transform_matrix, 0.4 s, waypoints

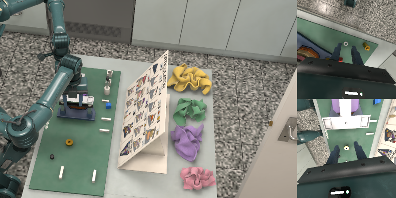R 449 -62 163, 0 0 -100, 98 19 0, 46. L 363 173 51, 0 0 -100, -9 100 0, 32. Base. Camera 672 -1226 1543, 4 66 -75, 99 6 10
right matrix: -0.186 0.982 0.004 0.449 0.982 0.186 0.005 -0.062 0.004 0.005 -1.000 0.163; gripper: 0.046
left matrix: -0.996 -0.091 -0.002 0.363 -0.091 0.996 -0.001 0.173 0.002 -0.001 -1.000 0.051; gripper: 0.032
base: 0.000 0.000 0.000

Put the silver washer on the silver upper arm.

right matrix: -0.352 0.936 0.001 0.446 0.936 0.352 0.004 -0.141 0.004 0.002 -1.000 0.150
left matrix: -0.996 -0.091 -0.002 0.363 -0.091 0.996 0.000 0.172 0.002 0.000 -1.000 0.041; gripper: 0.026
